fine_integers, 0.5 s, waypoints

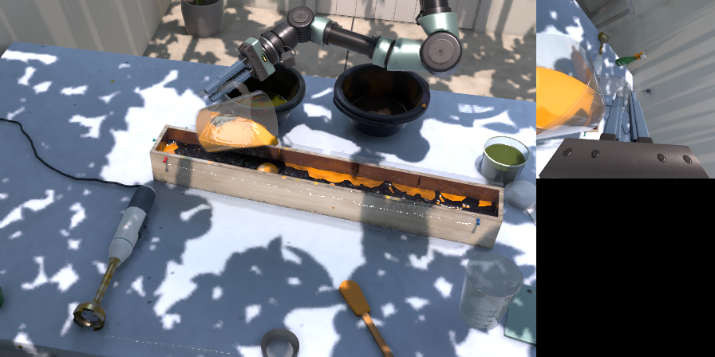R 371 -366 256, 69 -65 -32, -4 -48 88, 10. Camera 1489 -66 1143, -70 -11 -70, -17 98 1
37119,-36631,25612,19376,4232,8048,977

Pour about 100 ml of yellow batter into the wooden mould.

37285,-35597,25704,19102,4351,7899,0
